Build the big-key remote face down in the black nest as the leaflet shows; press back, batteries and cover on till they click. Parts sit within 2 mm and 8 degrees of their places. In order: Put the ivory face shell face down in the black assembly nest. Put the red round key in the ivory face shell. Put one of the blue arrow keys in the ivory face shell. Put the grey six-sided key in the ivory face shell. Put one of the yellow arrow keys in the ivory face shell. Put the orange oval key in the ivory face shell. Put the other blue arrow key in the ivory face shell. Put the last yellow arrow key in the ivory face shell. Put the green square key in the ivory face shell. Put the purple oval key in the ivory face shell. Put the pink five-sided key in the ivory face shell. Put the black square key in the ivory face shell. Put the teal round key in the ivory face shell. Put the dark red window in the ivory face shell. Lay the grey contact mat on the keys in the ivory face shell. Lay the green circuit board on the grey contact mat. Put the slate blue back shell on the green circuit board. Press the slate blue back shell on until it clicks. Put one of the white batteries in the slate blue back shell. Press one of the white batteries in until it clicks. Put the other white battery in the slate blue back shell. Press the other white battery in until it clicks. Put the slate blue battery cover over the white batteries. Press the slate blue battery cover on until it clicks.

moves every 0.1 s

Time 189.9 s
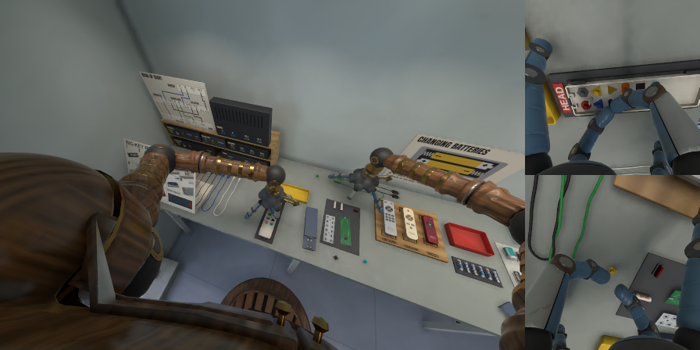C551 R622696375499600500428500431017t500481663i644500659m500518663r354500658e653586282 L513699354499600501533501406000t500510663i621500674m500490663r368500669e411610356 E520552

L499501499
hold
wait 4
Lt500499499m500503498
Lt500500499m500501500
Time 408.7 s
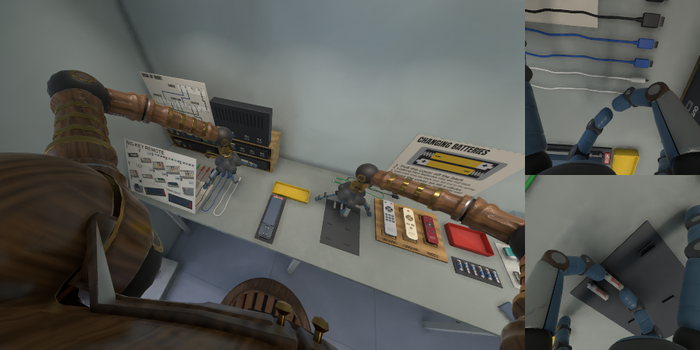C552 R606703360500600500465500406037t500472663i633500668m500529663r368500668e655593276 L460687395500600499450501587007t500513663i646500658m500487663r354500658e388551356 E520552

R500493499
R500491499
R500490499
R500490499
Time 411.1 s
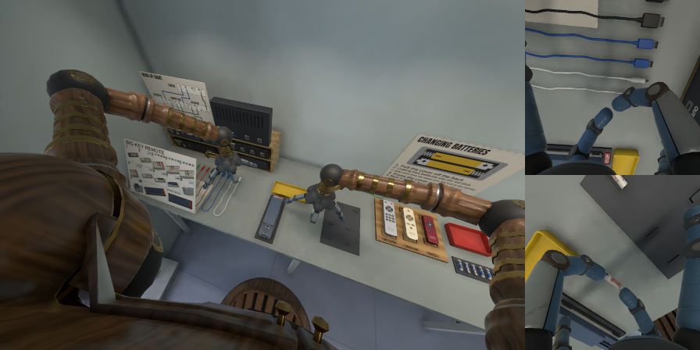C552 R562690347500600501465500406037t500472663i632500668m500529663r368500668e646592289 L460686395500600499450501587007t500513663i646500658m500487663r354500658e388551356 E520552

R459500483
R459500482
R459499482
R460499483
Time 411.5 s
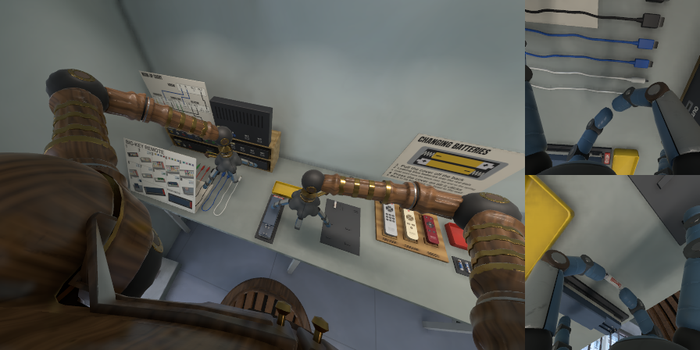C552 R543690340500600500465500406037t500472663i632500668m500529663r368500668e638596297 L460686395500600499450501587007t500513663i646500658m500487663r354500658e388550356 E520552

R461499483
R461500483
R461500484
R460500485
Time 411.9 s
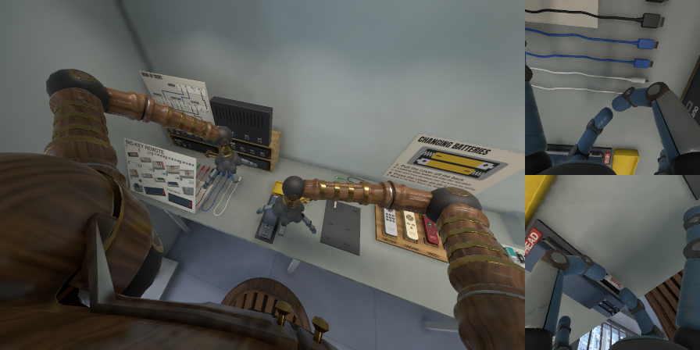C552 R526690333500600500465500406036t500473663i632500668m500528663r368500668e627601304 L460686395500600499450501587007t500513663i646500658m500487663r354500658e388550356 E520552

R461499486
R462499487
R467502489e471505514
R472504491e474505511
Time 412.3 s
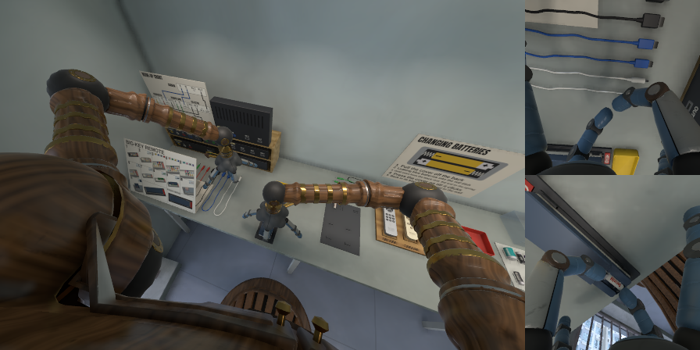C552 R510691328500600500465500406036t500473663i632500668m500528663r368500668e614605311 L460686395500600499450501587007t500513663i646500658m500487663r354500658e389551356 E520552

R479506493
R486507495
R493504498
hold
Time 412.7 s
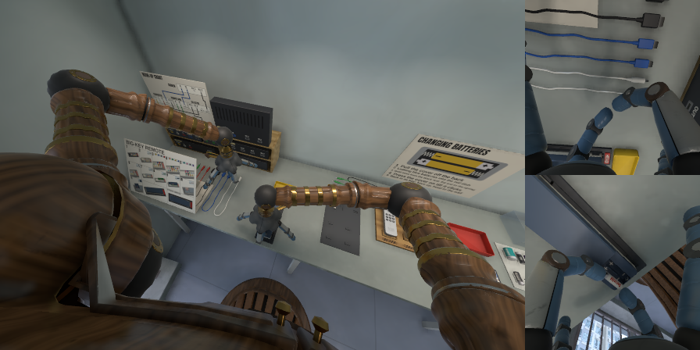C552 R505694327500600500465500406036t500473663i632500668m500528663r368500668e607608313 L460686395500600499450501587007t500513663i646500658m500487663r354500658e389551356 E520552

hold
hold
R501500498
R501501498
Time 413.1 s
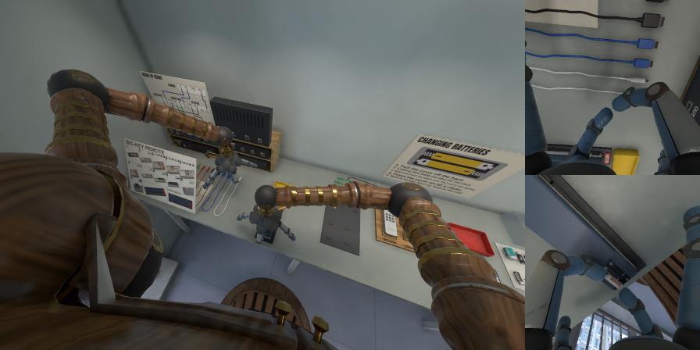C552 R505694327499600500465500406036t500473663i632500668m500528663r368500668e607608313 L460686395500600499450501587007t500513663i646500658m500487663r354500658e389551356 E520552

R500502498
R500502499
R500502499
R501502498
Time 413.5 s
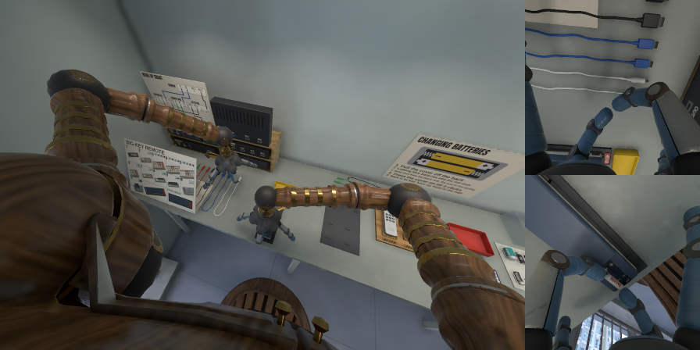C552 R505695327499600500465500406036t500473663i632500668m500528663r368500668e607608313 L460686395500600499450501587007t500513663i646500658m500487663r354500658e389551356 E520552

R501502498
hold
R500501499
R500501499
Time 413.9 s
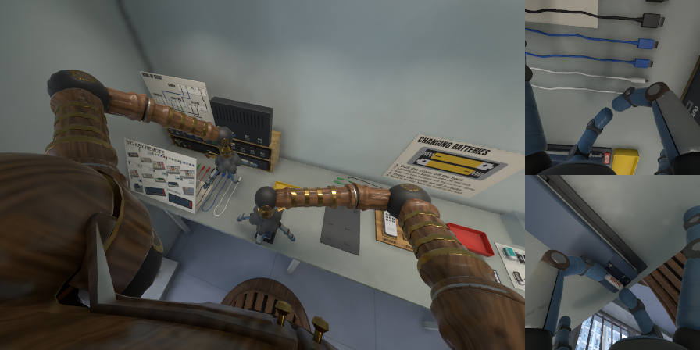C552 R505696327499600500465500406036t500473662i632500668m500528663r368500668e607609313 L460686395500600499450501587007t500513663i646500658m500487663r354500658e389551356 E520552

hold
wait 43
R500501498
hold
R500501498
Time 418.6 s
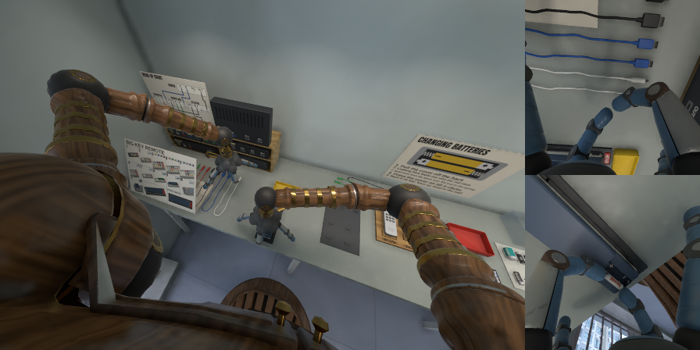C552 R505696327499600501465500406035t500473662i632500668m500528662r368500668e607609313 L460686395500600499450501587007t500513663i646500658m500487663r354500658e389551356 E520552

hold
hold
hold
Rt500501500i501500500m500499500r499500500
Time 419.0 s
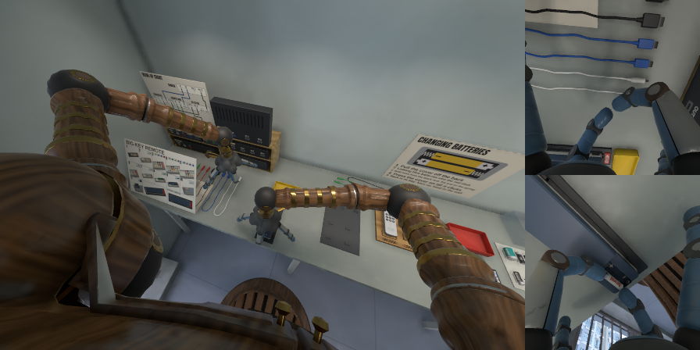C552 R505696327499600501465500406035t500473662i632500668m500528662r368500668e607609313 L460686395500600499450501587007t500513663i646500658m500487663r354500658e389551356 E520552

Rt500499500i502500499m500499500r498500499
Rm500501500
Rt500498500m500502500
Rt500497500m500503500
hold
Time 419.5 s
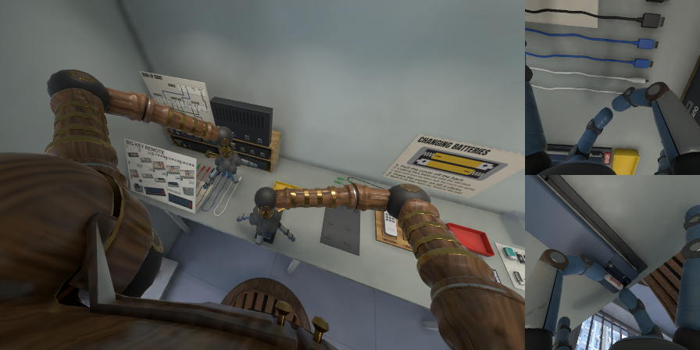C552 R505696327499600500465500406038t500471662i634500667m500529662r366500667e607609313 L460686395500600499450501587007t500513663i646500658m500487663r354500658e389551356 E520552

R501500499
Rt500498502
Rt500498502
hold
Rt500497502
R501498499
R501496499
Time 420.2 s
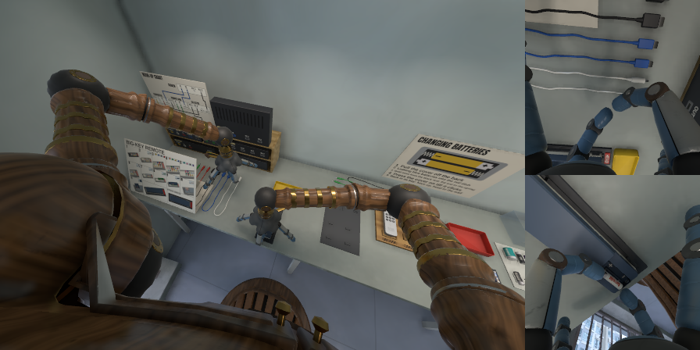C552 R505696327499600501465500406042t500469662i634500667m500530663r366500667e607609313 L460686395500600499450501587007t500513663i646500658m500487663r354500658e389551356 E520552

R501495499
R500494499t500501500i503500497r497500498
R500493499i507500494m500501500r492500494
R500494499i509500492r491500493
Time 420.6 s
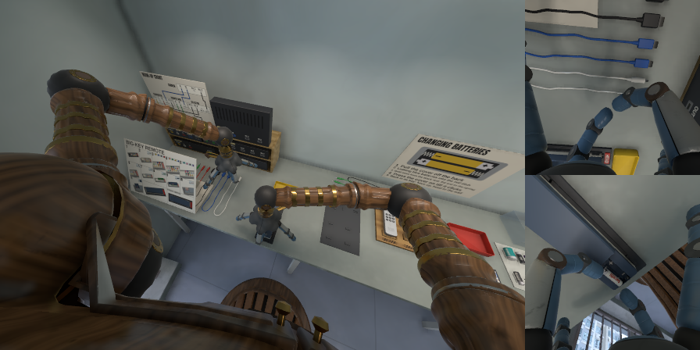C552 R505693327499600500465500406042t500468663i636500665m500531663r364500665e607608313 L460686395500600499450501587007t500513663i646500658m500487663r354500658e389551356 E520552

Ri509500493r492500493
Rr494500495
Ri504500497
hold
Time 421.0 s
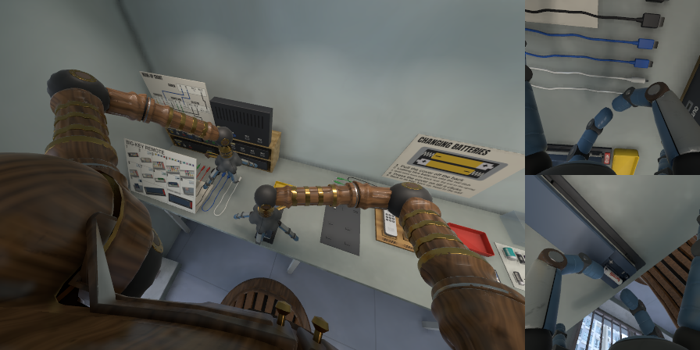C552 R505693327499600500465500406043t500469663i645500658m500531663r354500658e607608313 L460686395500600499450501587007t500513663i646500658m500487663r354500658e389551356 E520552

R501500499t500506499m500495500
R501500499500499499500
R501501499t500510500m500491500
R500501499t500511500m500488500
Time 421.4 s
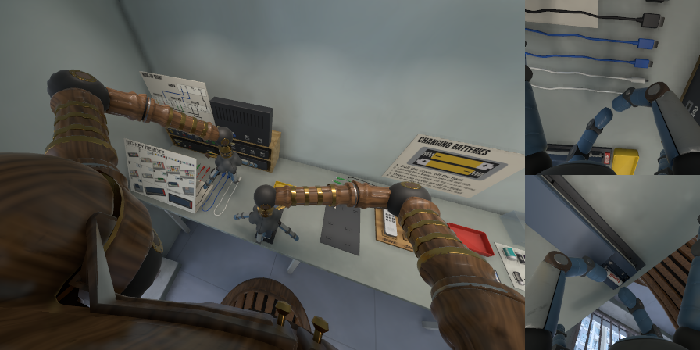C552 R505693327500600500466500406028t500477663i646500658m500525663r354500658e607608313 L460686395500600499450501587007t500513663i646500658m500487663r354500658e389551356 E520552

R500502499t500511500m500488500
Rt500501500m500495500
R501501499t500505497i498500502m500493495r502500502
R501501499t500502500i501500500m500498500r499500500
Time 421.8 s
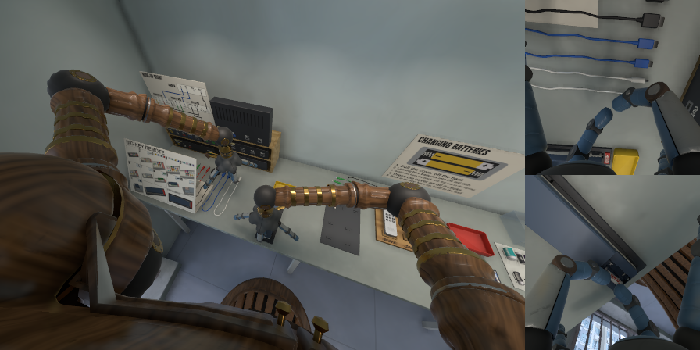C552 R505694327500600500466500406011t500484662i645500658m500515661r355500658e607608313 L460686395500600499450501587007t500513663i646500658m500487663r354500658e389551356 E520552

R500502498t500502499i499500500m500496498r500500501
R500502498t500507495i497500502m500488492r504500503
R500502498t500501501i500500499m500500501r500500499
R501502499t500502499i503500497m500497499r499500500
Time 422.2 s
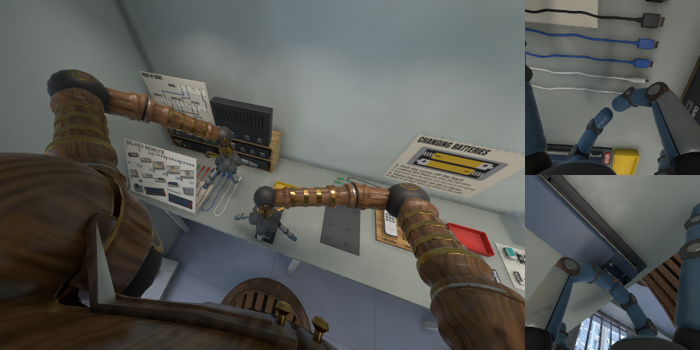C552 R505695327500600500466500406001t500489660i639500663m500509659r357500659e606609313 L460686395500600499450501587007t500513663i646500658m500487663r354500658e389551356 E520552

R501502499t500506496i503500498m500491494r504500503
Rt500500501i506500494m500501502r498500499
R501501498t500504498i503500497m500495497r503500503
R501502498t500507496i497500502m500490493r507500506
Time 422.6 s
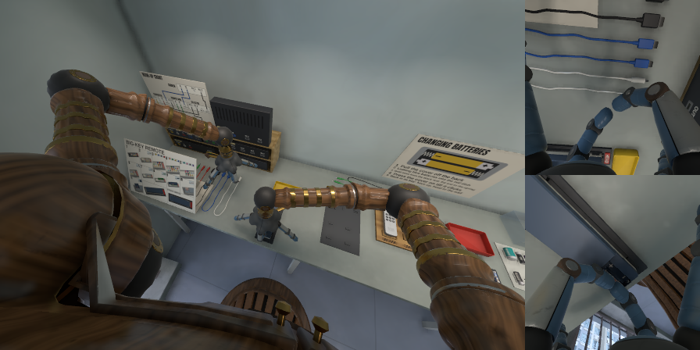C552 R505696327500600500466500406000t500491660i643500660m500507659r357500660e606609313 L460686395500600499450501587007t500513663i646500658m500487663r354500658e389551356 E520552

R500502499t500497503i503500497m500504504r498500498
R500502499t500496504r496500496
R500502499
R501503499m500505504
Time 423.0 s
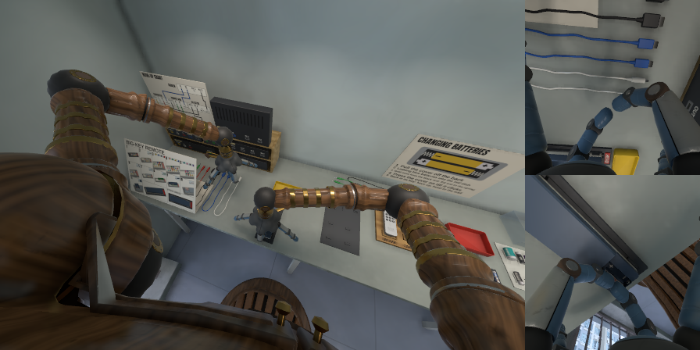C551 R505697327500600500466500406000t500490661i645500658m500509660r355500658e606609313 L460686395500600499450501587007t500513663i646500658m500487663r354500658e389551356 E520552

R501504499t500497503m500505504
Rt500497503m500505504
R501503499m500506504
Rt500496504
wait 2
Rm500506504
Rt500495504m499507505
Rt500495505
Rt500494505m499507506
Rm500506505
hold
Rm500506505
Rt500495505
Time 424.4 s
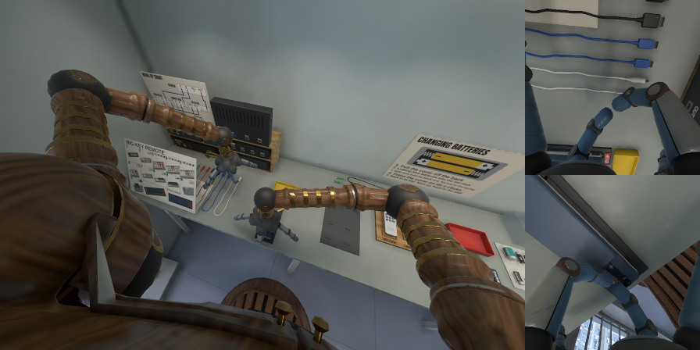C551 R505697327500600500466500406006t500487663i646500657m500513663r354500657e606609313 L460686395500600499450501587007t500513663i646500658m500487663r354500658e389551356 E520552

Rt500496504
Rt500497503m500504503
Rt500498502m500503503
Rt500499502m500501502
Rt500500501m500500501
hold
Rm500500501
Rt500500501
Rt500500501m500500501
Rm500499501
hold
Rt500500501
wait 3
R501502499m501501502
R501500499
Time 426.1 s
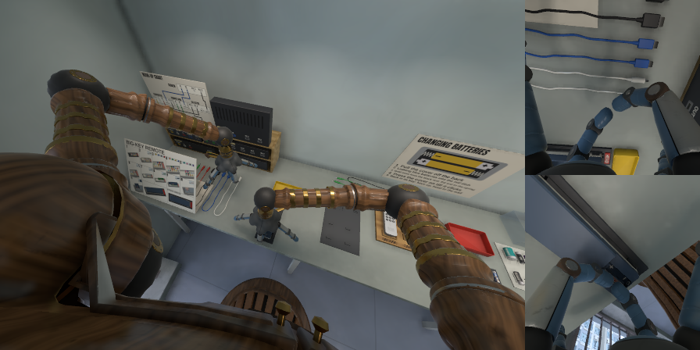C551 R505697327500600500466500406003t500489662i646500657m500511662r354500657e606609313 L460686395500600499450501587007t500513663i646500658m500487663r354500658e389551356 E520552

R501497499m501502502
R501495499t500496501m500505501
R501493499t500491500m500510500
R500492498t500499499m500502499
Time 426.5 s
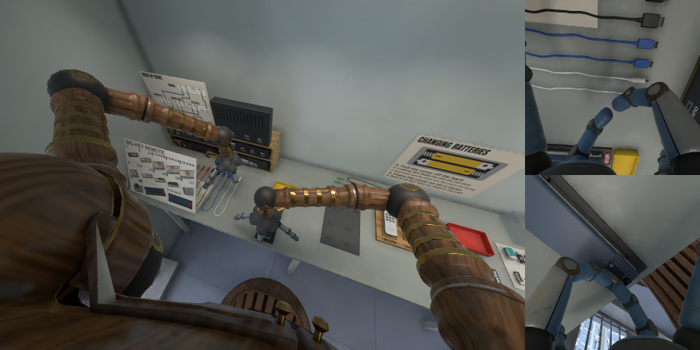C552 R505695327500600500466500406011t500485664i646500657m500515663r354500657e607609313 L460686395500600499450501587007t500513663i646500658m500487663r354500658e389551356 E520552

R500492498t500496499m500505499
R500493499m500502500
R501494499t500491500m500508500
R501495499t500487500m500512500
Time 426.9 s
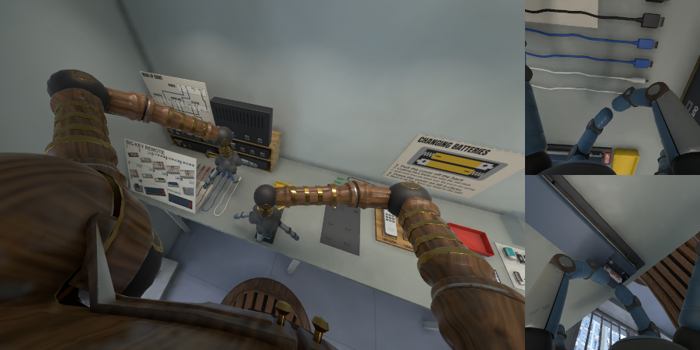C552 R505692327500600500466500406020t500480663i646500657m500520663r354500657e607608313 L460686395500600499450501587007t500513663i646500658m500487663r354500658e389551356 E520552

Rm500511500
hold
R500500499
hold
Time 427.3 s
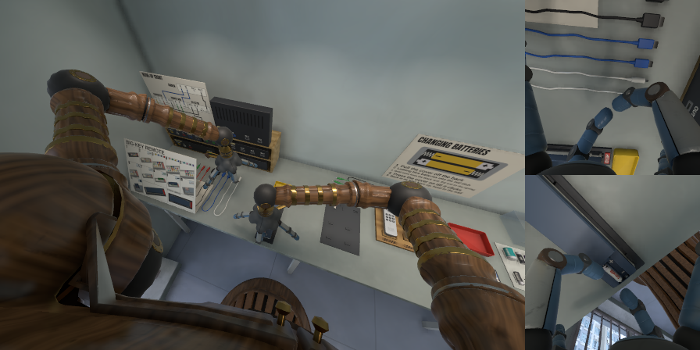C552 R505692327500600500466500406042t500469663i646500657m500531663r354500657e607607313 L460686395500600499450501587007t500513663i646500658m500487663r354500658e389551356 E520552

R502499499
R508498502
R516496506
R526494510
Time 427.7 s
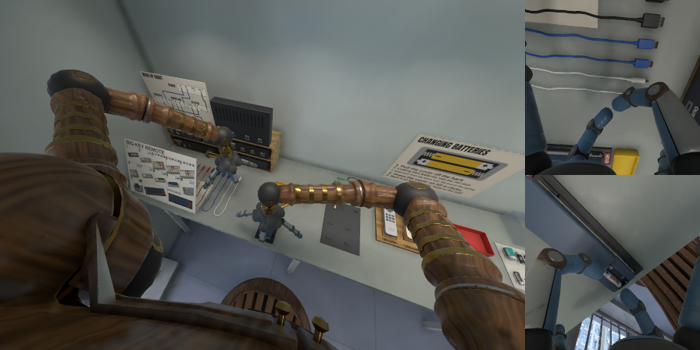C552 R510691329500600500466500406042t500469663i646500657m500531663r354500657e610606312 L460686395500600499450501587007t500513663i646500658m500487663r354500658e389551356 E520552

R533493513e527487491
R538495514e530487488
R542497515e532489484
R543499515500500501500e533491481
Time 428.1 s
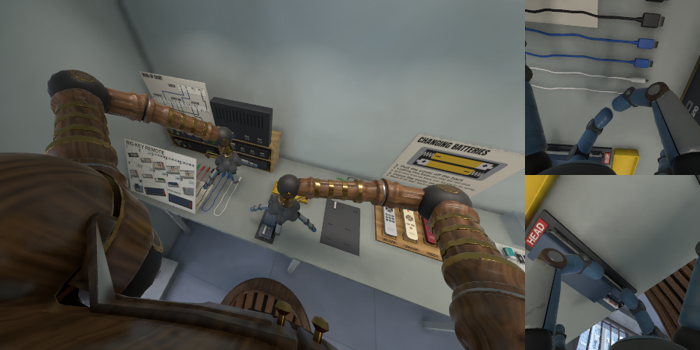C552 R526689336499600500466500406042t500469663i646500657m500531663r354500657e623601307 L460687395500600499450501587007t500513663i646500658m500487663r354500658e389551356 E520552

R543500515e532491480
R544500514501500501500e530491480
R543499514501501502500e529491479
R544500514
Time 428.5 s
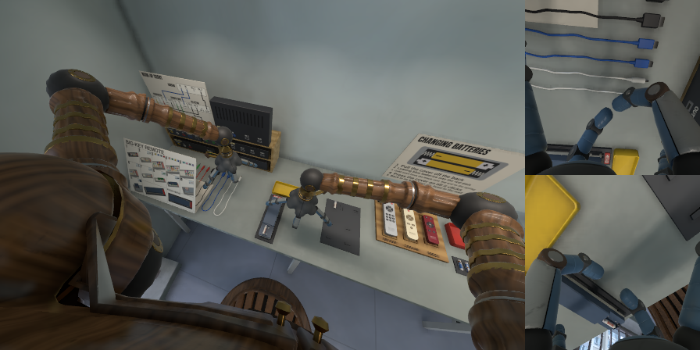C552 R545689343497600501466500406042t500469663i646500657m500531663r354500657e637597297 L460686395500600499450501587007t500513663i646500658m500487663r354500658e388550356 E520552

R544500514501500501500
R543500514501500501500
R543500514501500501500
R543501514501500501500
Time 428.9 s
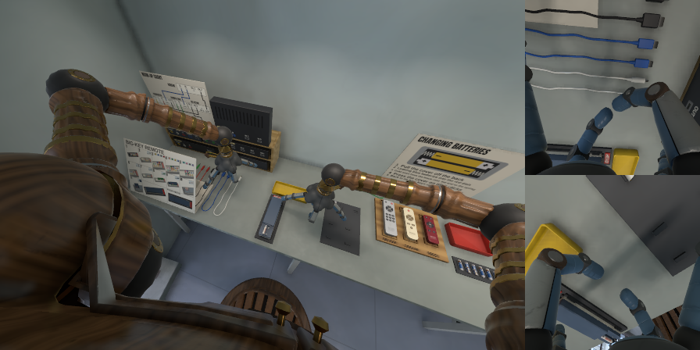C552 R564689349495600502466500406042t500469663i646500657m500531663r354500657e647593288 L460686395500600499450501587007t500513663i646500658m500487663r354500658e388550356 E520552

R543501514
R542502514501500501500e513494484
R541502514501501502500e511495485
R541502514e509497487
